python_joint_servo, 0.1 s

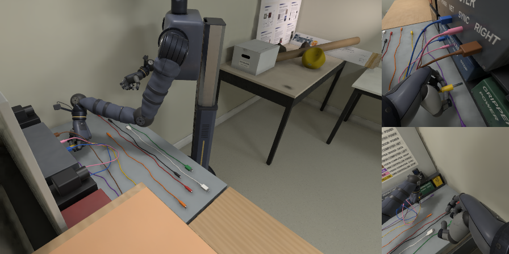R joints -34 7 4 132 62 -56 10, 319 -84 161, 0 87 -50, 100 1 0, 13, tips 17 27 107, 17 67 108, 6 43 74, -10 40 66, -21 39 59. L joints 19 3 -14 81 -29 -107 151, 529 291 46, 47 21 -86, 68 -71 20, 3, tips 18 -33 106, 18 -59 108, 7 -44 67, -10 -42 60, -21 -41 55. Torso joints 762. Base. Camera 58 1108 786, -7 -80 -59, -100 4 6
right.servo_j([-0.586, 0.123, 0.072, 2.305, 1.090, -0.986, 0.170])
right.gripper.move(0.013)
right.move_thumb(0.017, 0.027, 0.107)
right.move_index(0.017, 0.067, 0.108)
right.move_middle(0.006, 0.043, 0.074)
right.move_ring(-0.010, 0.040, 0.066)
right.move_little(-0.021, 0.039, 0.059)
left.servo_j([0.340, 0.049, -0.245, 1.412, -0.509, -1.872, 2.630])
left.gripper.move(0.003)
left.move_thumb(0.018, -0.033, 0.106)
left.move_index(0.018, -0.059, 0.108)
left.move_middle(0.007, -0.044, 0.067)
left.move_ring(-0.010, -0.042, 0.060)
left.move_little(-0.021, -0.041, 0.055)
torso.move(0.762)
base.move(0.000, 0.000, 0.000)

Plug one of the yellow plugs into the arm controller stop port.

right.move_index(0.018, 0.068, 0.108)
right.move_middle(0.006, 0.044, 0.074)
left.servo_j([0.303, 0.078, -0.220, 1.464, -0.499, -1.874, 2.610])
left.gripper.move(0.000)
left.move_thumb(0.017, -0.034, 0.105)
left.move_index(0.019, -0.055, 0.107)
left.move_middle(0.007, -0.044, 0.066)
